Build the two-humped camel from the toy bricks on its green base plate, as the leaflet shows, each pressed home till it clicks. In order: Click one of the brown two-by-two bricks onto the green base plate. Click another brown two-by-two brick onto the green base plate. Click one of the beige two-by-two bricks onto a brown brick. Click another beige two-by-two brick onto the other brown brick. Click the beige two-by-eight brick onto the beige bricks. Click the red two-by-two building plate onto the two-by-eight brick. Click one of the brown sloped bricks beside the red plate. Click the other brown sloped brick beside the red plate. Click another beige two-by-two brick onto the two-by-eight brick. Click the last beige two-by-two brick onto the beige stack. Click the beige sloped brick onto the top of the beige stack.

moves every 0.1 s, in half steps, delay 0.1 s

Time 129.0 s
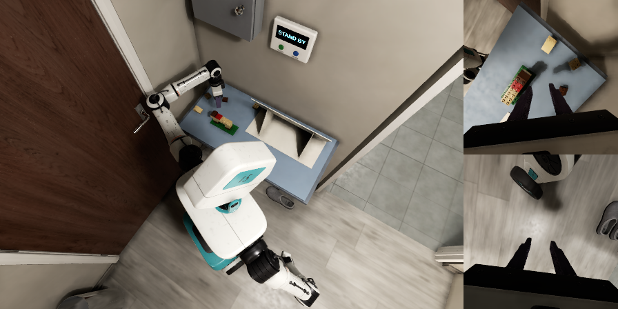C567 R561923246500600500543500590050e566785220 L471788453500600500474500597045e409729411

L508504521500464500500
L508506521500464500500
L509510523500462500505
L512514523502464499500
L510516524502464499500e518500510
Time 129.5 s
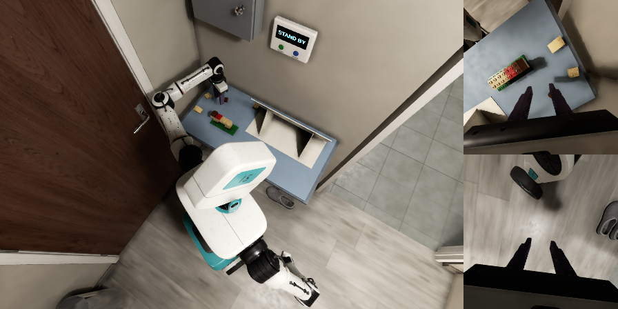C567 R561923246500600500543500590050e566785220 L473790459500600499442501582045e414731414

L510516524500464500500
L511516526500464500497
L511518526501464502500
L511516526503462501500
L512516523502464499500
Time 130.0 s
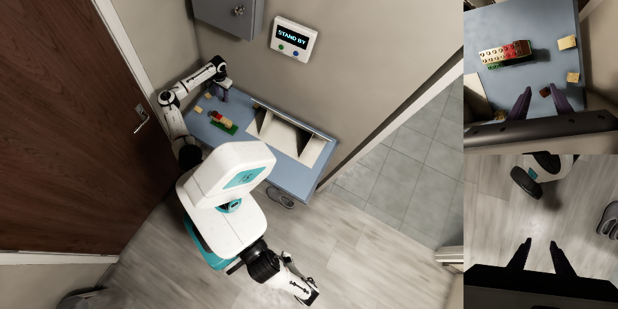C567 R561923246500600500543500590050e565785221 L476794466500600499418500557050e420732417

L512518523500464500500e521500508
L511520522500464500500
L510518517502470499500
L506522513502476499500
L505522511500484500504
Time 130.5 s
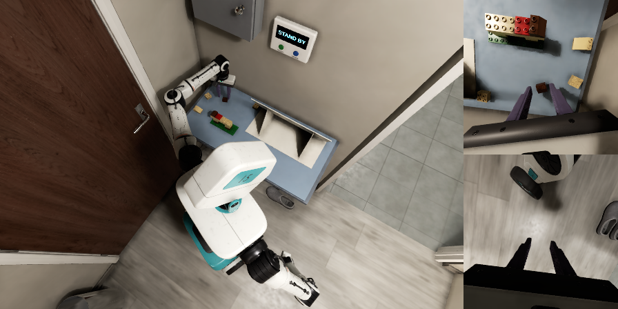C567 R561923246500600500543500590050e566785220 L479799472500600499404500527047e426733419

L502520508500490500500
hold
L500504500
L500500500500500500504
L500500500500500500497
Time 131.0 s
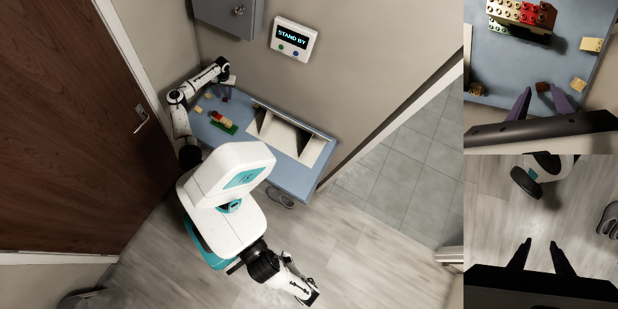C567 R561923246500600500543500590050e566785220 L480803473501600500402501518051e428734419

hold
hold
hold
hold
hold
L498508501
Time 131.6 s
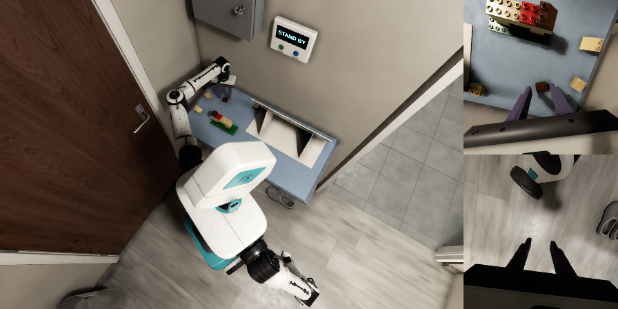C567 R561923246500600500543500590050e565785220 L480803473501600500402501518048e428734419

L498516504
L499524503500498500503
L503530501
L502526499
L500518500
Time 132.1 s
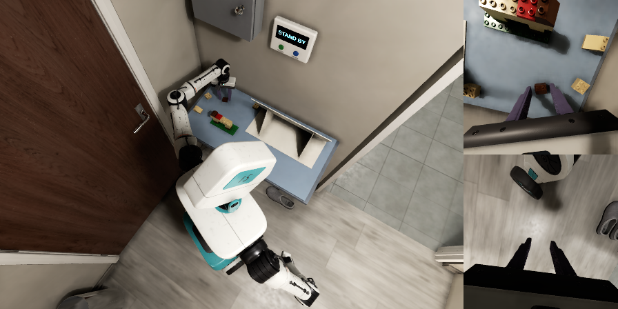C567 R561923246500600500543500590050e565785220 L480808474501600500401501517048e429736419

L498508501500500500496
hold
hold
L500500500500500500460
hold
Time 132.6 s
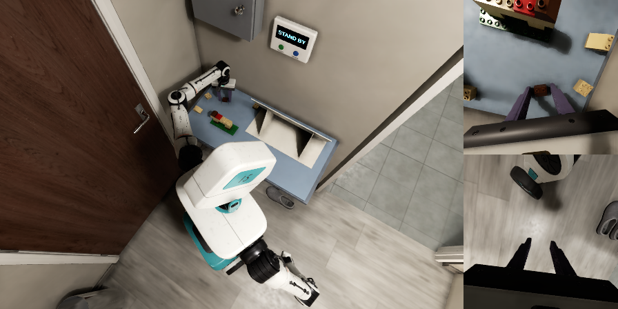C567 R561923246500600500543500590050e565785220 L480811474500600500401501517051e429736419

L500500500500500500469
hold
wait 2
L501492497500506500500
L500482493500510500500
L502472487500516500500
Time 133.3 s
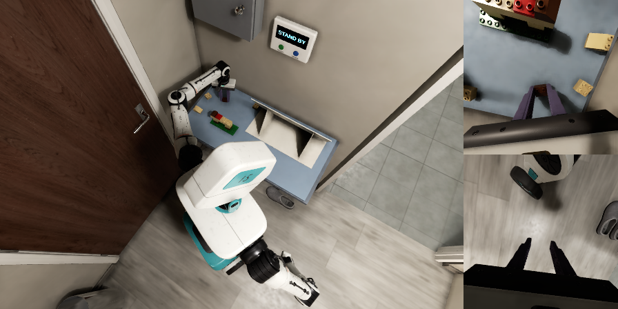C567 R561923246500600500543500590050e565785220 L480810474500600500402501519031e429736419

L502470485500522500500
L503468482500528500500
L502470480498534501500
L504474476498536501500
L504478476500536500500
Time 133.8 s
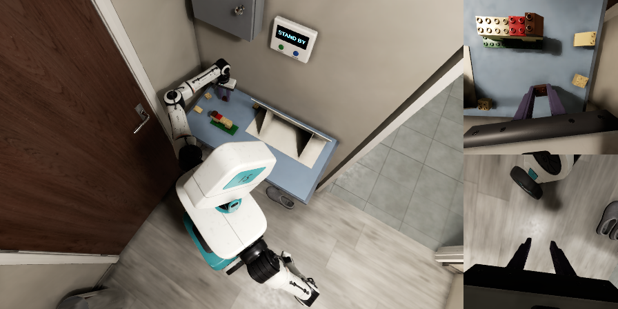C567 R561923246500600500543500590050e565785220 L480802469500600500409500541031e425734418

L503482477500534500500
L502486476500534500500
L503488475500536500500
L503490475498536501500
L505488474498534501500
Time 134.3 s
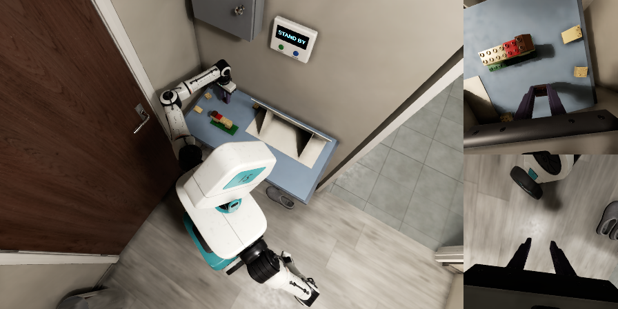C567 R561923246500600500543500590050e565785220 L481797463500600500428500569031e421733417

L503488475499534498500
L503488475499536498500
L501490474498536501500
L503490475498534501500
L504488476500534500500
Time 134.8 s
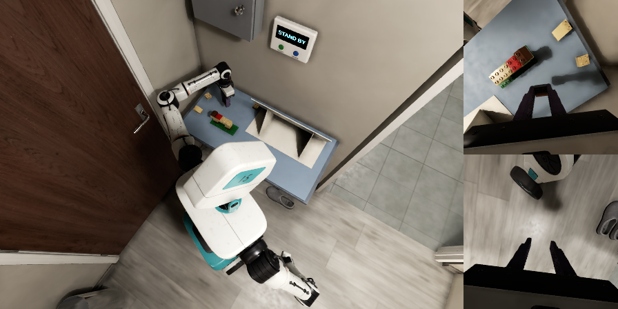C567 R561923246500600500543500590050e565785220 L482794456500600500455500589031e419732416

L504486476500534500500
L504486476500536500500
L504488476500536500500
L503490475498534501500
L502492476498534501500
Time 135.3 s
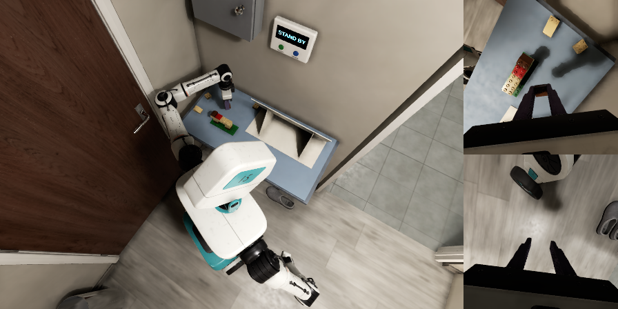C567 R561923246500600500543500590050e565785220 L483791449500600500487500599031e417731415

L502492476500536500500
L499494472499536498500
L495496468500534500500
L488498465500534500500
L484500465498536501500
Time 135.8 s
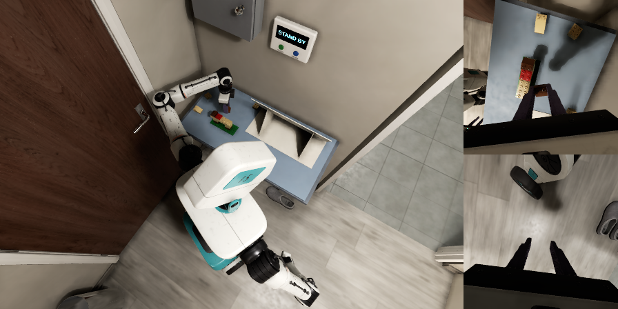C567 R561923246500600500543500590050e565785220 L483789442500600500521500598031e414730414

L482502467497536499500
L483506468500534500500
L486510473500526500500
L489512481498518501500
L491514489
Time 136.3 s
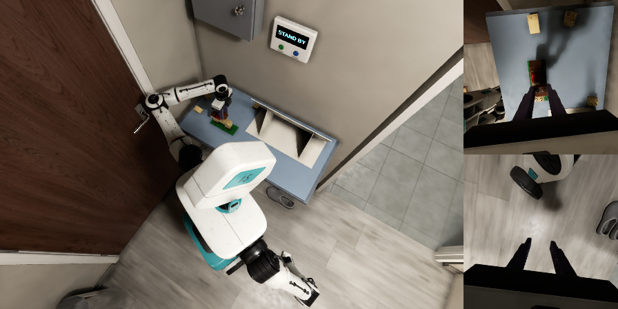C567 R561923246500600500543500590050e565785220 L479790433500600500550500587031e408728410

L495516496500502500500
L499512498
hold
L500500500
hold
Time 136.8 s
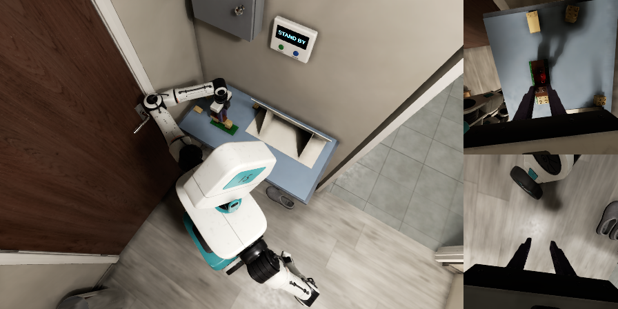C567 R561923246500600500543500590050e565785220 L478793432499600500553501584031e406727409

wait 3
L501500502
L502502503
hold
L500504500
hold
hold
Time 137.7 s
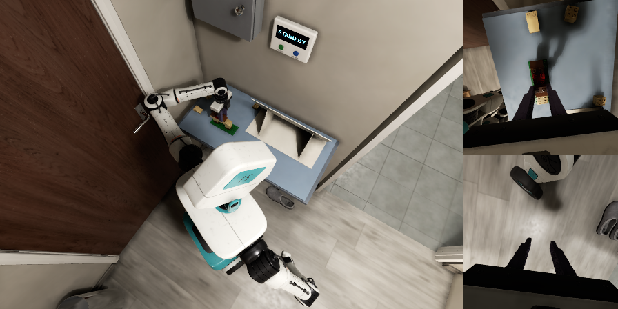C567 R561923246500600500543500590050e565785220 L478793432499600500553501585031e406728410

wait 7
L499502498
hold
L500502500
L500504500
hold
hold
hold
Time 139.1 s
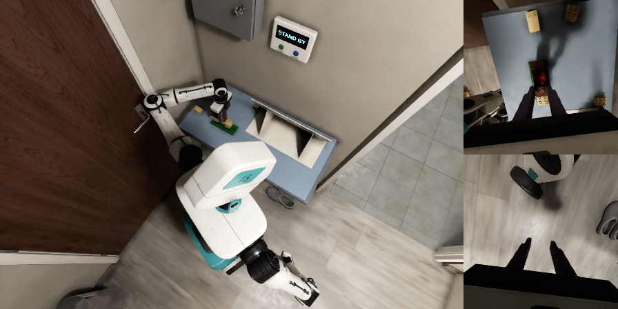C567 R561923246500600500543500590050e565785220 L478794432499600500553500585031e406728409

hold
hold
L500508500
L500512500
L500514500
L500516500
L500514500
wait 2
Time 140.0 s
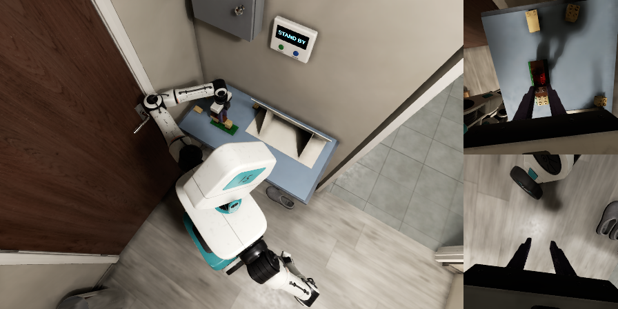C567 R561923245500600500543500590050e565785220 L478794432499600500553500585031e406727409

hold
hold
L500510500
L500506500
L500504500
L500500500500502500515
L500500500500502500509
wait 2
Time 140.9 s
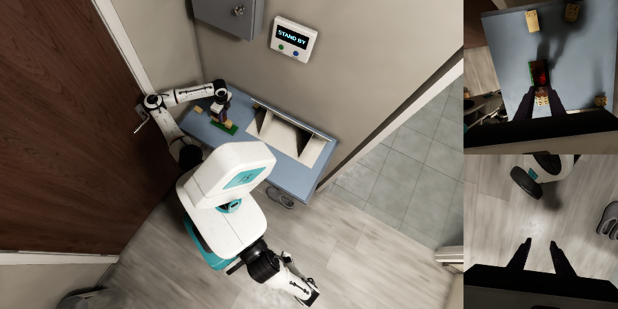C567 R561923246500600500543500590050e566785220 L478794432499600500554500584031e406728409

hold
hold
hold
L503498498
L507498496
L505498497
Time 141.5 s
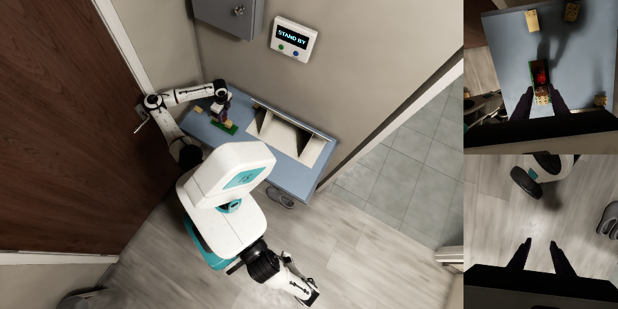C567 R561923246500600500543500590050e566785220 L478794432499600500554500584040e406728409

hold
hold
L500500500500500500460
hold
hold
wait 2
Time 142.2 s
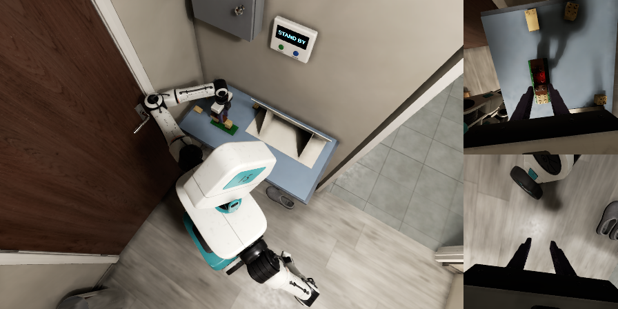C567 R561923246500600500543500590050e565785220 L479794431499600500554500584031e407728410

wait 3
L500506500
L500510500
L500514500
L500518500
hold
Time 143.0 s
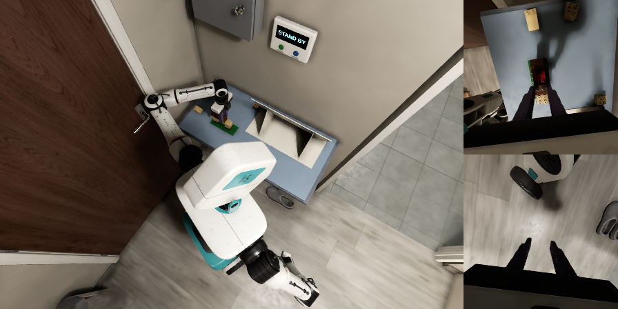C567 R561923245500600500543500590050e565785220 L479794431499600500554500584031e407728410

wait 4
L500512500
L500506500
L500500500
L502496499
hold
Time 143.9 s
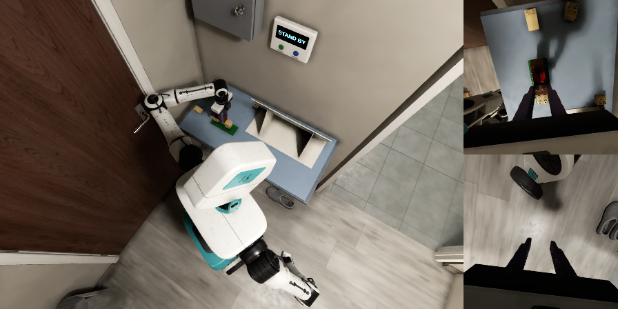C567 R561923246500600500543500590050e565785220 L479794431499600500554500584031e407728410

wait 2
L500500500
L499502498
hold
L500500500500500500515
L500500500500500500513
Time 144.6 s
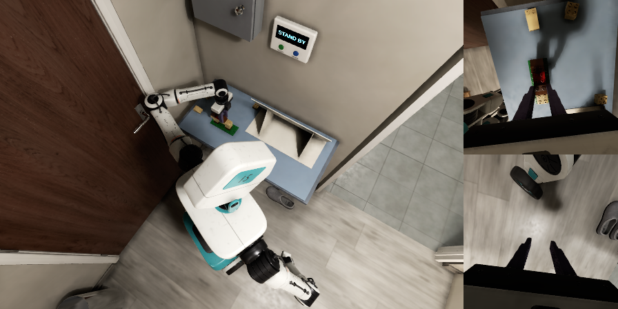C567 R561923246500600500543500590050e566785220 L479794431499600500554500584031e407728410

hold
hold
hold
hold
hold
L499490503
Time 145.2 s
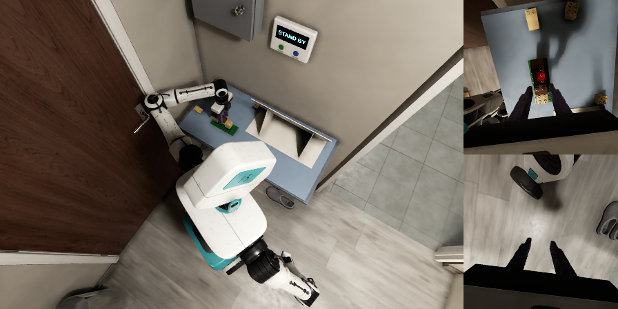C567 R561923246500600500543500590050e565785220 L479794431499600500554500584044e407728410

L499480503
L502468499
L501464497
L501476497
hold
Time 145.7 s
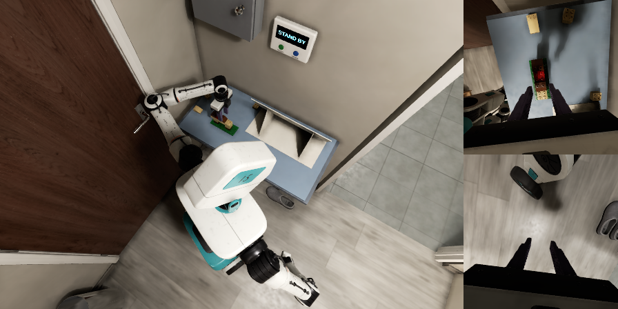C567 R561923246500600500543500590050e565785220 L479787431500600500554500584044e407727410

hold
hold
L504500507500494500496
L507498512499488498500
L510500517499482498500
L511500519499476498506
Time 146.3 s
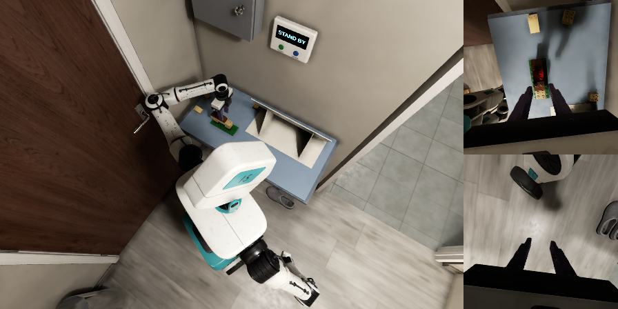C567 R561923246500600500543500590050e565785220 L480787432500600500550500586044e408728411

L512502523499470498500
L515502528499466498500
L518500529499464498500
L517500527499462498500
L517500527499462498500
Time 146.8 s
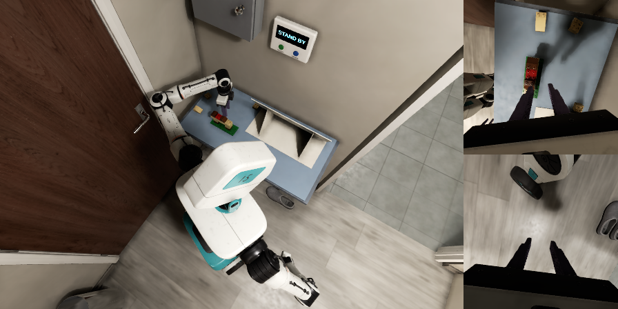C567 R561923246500600500543500590050e565785220 L483787439502600498524501597040e413730413

L518500529499464498500
L519498531499464498500
L517498532499462498500
L519500531499462498500
L519500531499464498500
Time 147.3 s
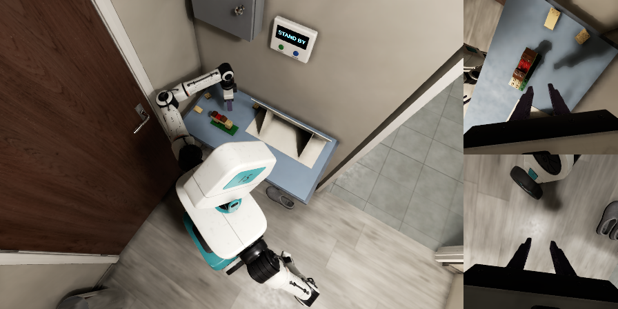C567 R561923246500600500543500590050e566785220 L488787447504600497488503599040e419732416

L520500530499464498500
L520502530501464497500
L525508529501464497500
L532512530499466498500
L538514528499468498500e542502512
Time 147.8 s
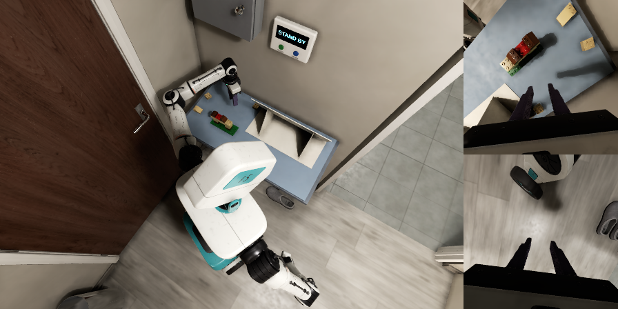C567 R561923246500600500543500590050e566785220 L494787455507600498454505589040e426734419

L543514528499470498500
L544516527502470499500
L546520526500470500500
L547518523499470498500
L545518517501472497500
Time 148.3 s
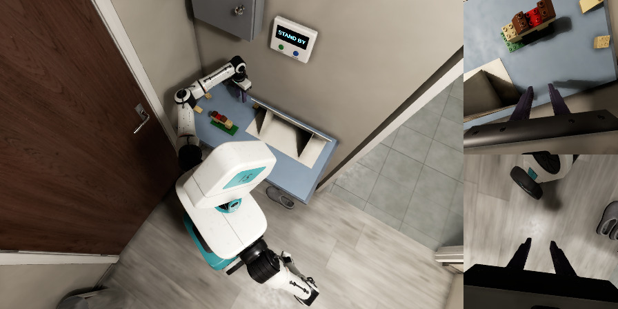C567 R561923246500600500543500590050e565785221 L505792463508600499430506571040e439736421

L544518506502480499500
L545522496500490500500
L542522488
L538524482
L532524483502500499500
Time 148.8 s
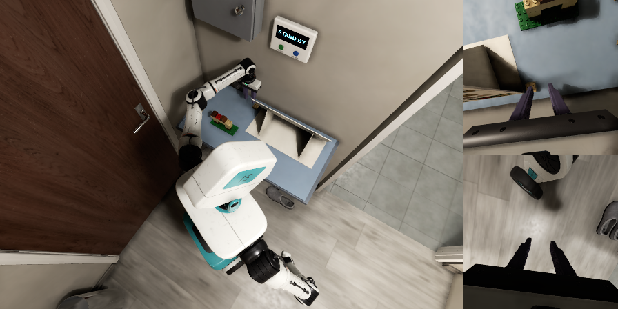C567 R561923246500600500543500590050e565785221 L518797463508600499420507560040e451739422

L525522487
L515520491
L509520495
L505512497
L502504499
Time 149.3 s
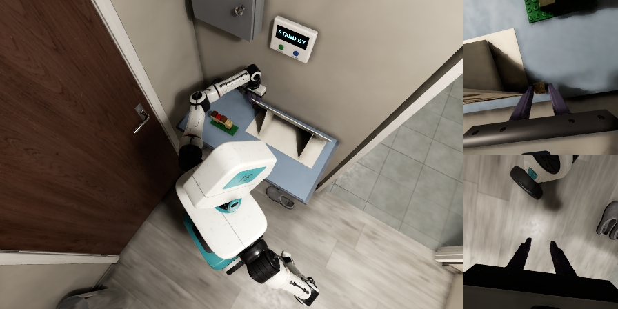C567 R561923246500600500543500590050e565785221 L523803460509600500420507559040e454741421

hold
hold
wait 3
L503502501
L507506503
L507510503
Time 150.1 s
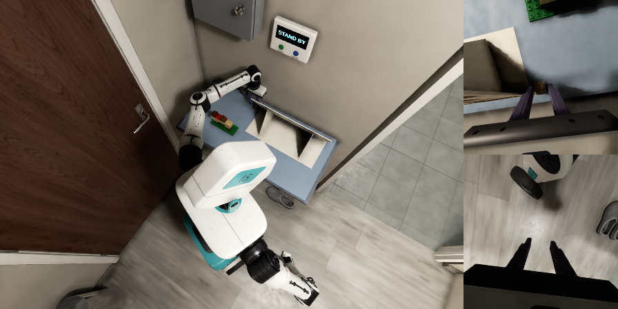C567 R561923246500600500543500590050e565785221 L524804460509600500420507560040e454742421

L504512500
L502512499
L500508500
L500504500
L500502500
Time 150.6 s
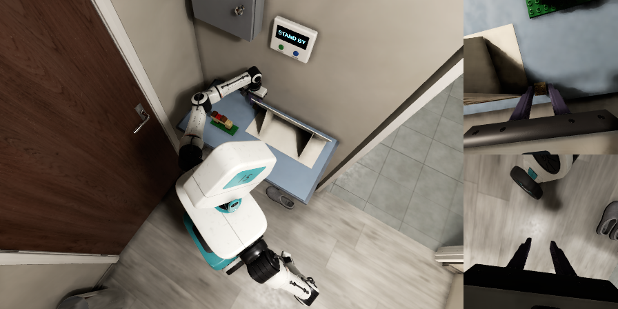C567 R561923246500600500543500590050e565785221 L525807460509600500420507560040e456743421

hold
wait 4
L500504500
L500510500
L500512500
L500512500
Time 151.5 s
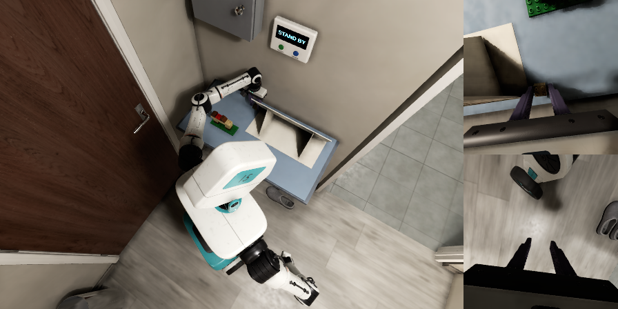C567 R561923246500600500543500590050e565785221 L525808460509600500420507560040e456743421

L500508500
L500506500e499494503
L497502502502500503500
L494500506504500507500
L496498505506500506500
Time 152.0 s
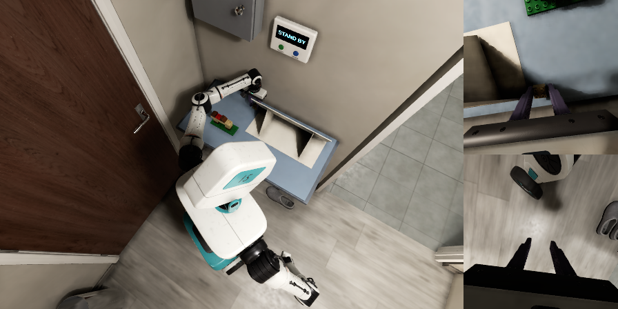C567 R561923246500600500543500590050e565785220 L524810461507600501420505560040e456743421

L497500502506498506500
hold
L500500500501500502500
hold
L500500500500500500460
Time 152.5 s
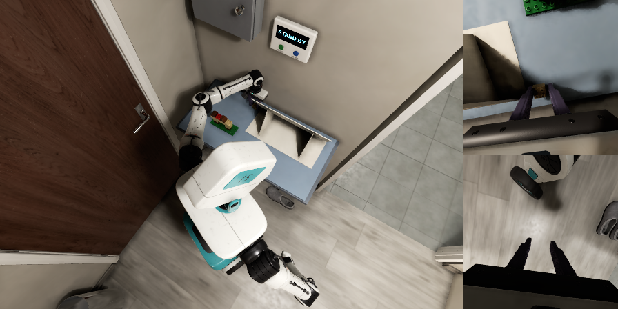C567 R561923246500600500543500590050e565785220 L524810461503600504419500559040e457742421

hold
hold
hold
hold
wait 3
L493488504
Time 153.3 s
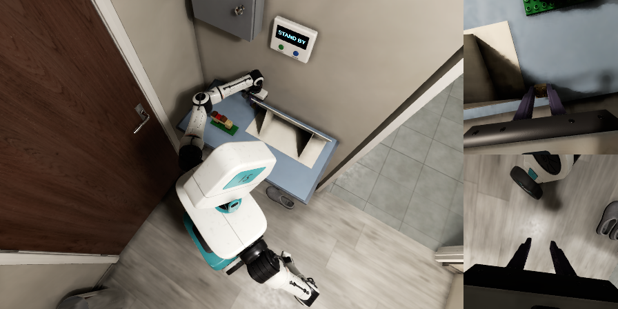C567 R561923246500600500543500590050e565785220 L524810461504600504419500559031e457742421

L488474507
L481462511
L473456514
L464452515
L459452509498502501500
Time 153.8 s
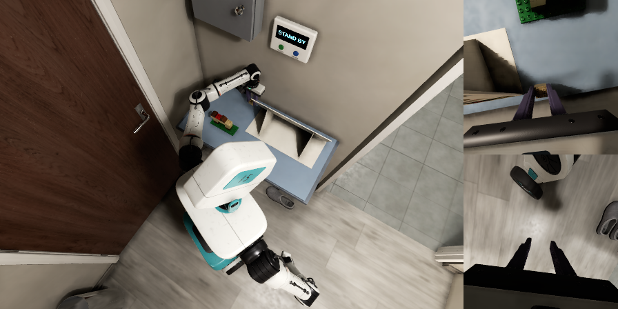C567 R561923246500600500543500590050e565785220 L519801464504600504419501559031e453740421

L456452501498514501500
L459456490500526500500
L459460478500532500500
L459462471498532501500
L462466469498532501500
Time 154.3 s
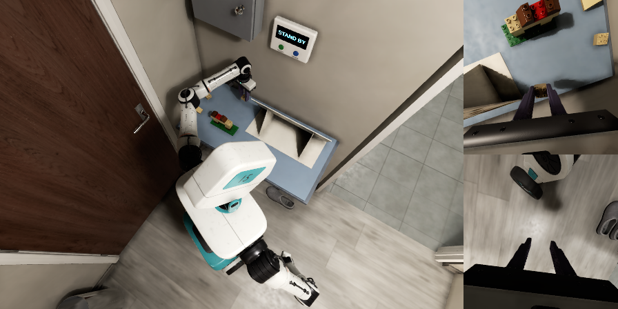C567 R561923246500600500543500590050e565785220 L507789462505600504433500574031e442735422

L466472471498532501500
L472478473498530501500
L478486471498530501500
L481494469500532500500
L484498470500532500500
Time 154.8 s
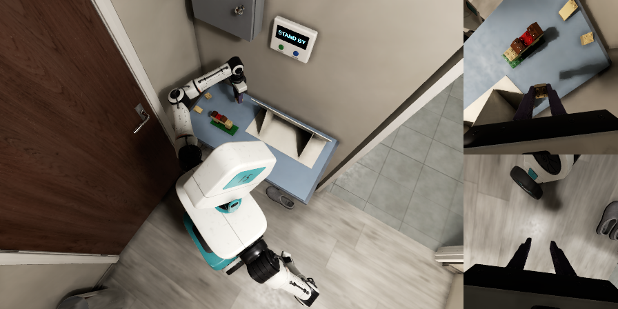C567 R561923246500600500543500590050e565785220 L499783454505600502458500591031e431733420

L488498472498532501500
L486498473498532501500
L486498473500532500500
L488498472500530500500
L488498472500530500500
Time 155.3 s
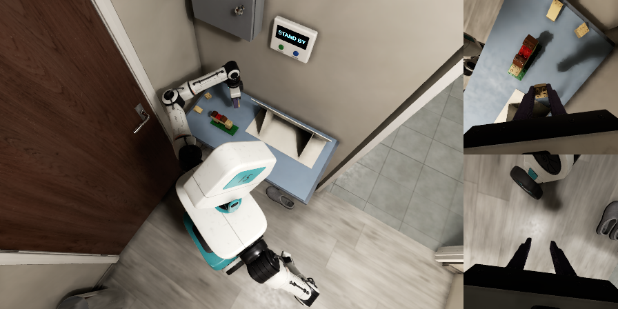C567 R561923246500600500543500590050e565785220 L495782446505600501487500599031e425732418

L488500472498532501500
L487500471498532501500
L487500471500532500500
L487500471500532500500
L487502471498532501500
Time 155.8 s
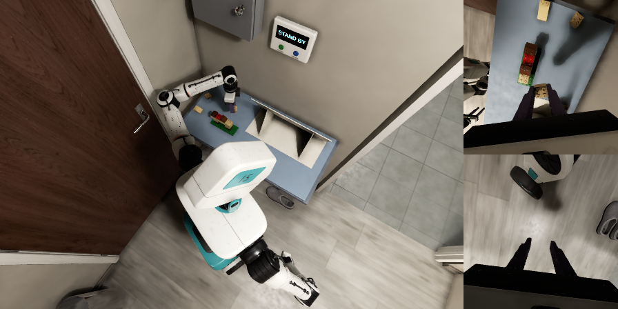C567 R561923246500600500543500590050e565785220 L492782438505600499517500598031e419731416

L487506468498530501500
L487508463499530498500
L489514462499532498500
L490518464498530501500
L493522474498522501500
